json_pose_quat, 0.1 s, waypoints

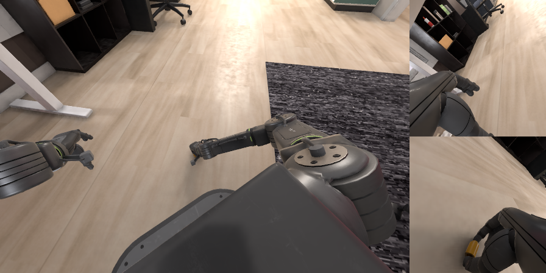R 471 -213 13, 0 0 -100, 100 5 0, 14, tips 13 20 104, 13 57 105, 5 37 63, -8 34 56, -18 33 51. L 477 122 363, 17 -3 -99, -97 17 -17, 81, tips 12 8 104, 20 -86 105, 5 -87 105, -9 -34 55, -18 -33 50. Base. Head -33 55. Camera 113 -40 744, 48 -32 -82, -55 -84 0
{"right": {"position": [0.471, -0.213, 0.013], "rotation": [0.001, -0.690, -0.724, 0.002], "gripper": 0.014, "thumb": [0.013, 0.020, 0.104], "index": [0.013, 0.057, 0.105], "middle": [0.005, 0.037, 0.063], "ring": [-0.008, 0.034, 0.056], "little": [-0.018, 0.033, 0.051]}, "left": {"position": [0.477, 0.122, 0.363], "rotation": [0.055, -0.642, 0.762, -0.067], "gripper": 0.081, "thumb": [0.012, 0.008, 0.104], "index": [0.020, -0.086, 0.105], "middle": [0.005, -0.087, 0.105], "ring": [-0.009, -0.034, 0.055], "little": [-0.018, -0.033, 0.050]}, "base": [0.000, 0.000, 0.000], "head": [-0.578, 0.953]}

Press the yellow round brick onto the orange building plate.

{"right": {"gripper": 0.011, "thumb": [0.013, 0.022, 0.104], "index": [0.013, 0.054, 0.105], "middle": [0.005, 0.036, 0.063]}, "left": {"rotation": [0.055, -0.642, 0.762, -0.064], "thumb": [0.013, 0.008, 0.104], "little": [-0.018, -0.033, 0.049]}, "head": [-0.574, 0.952]}
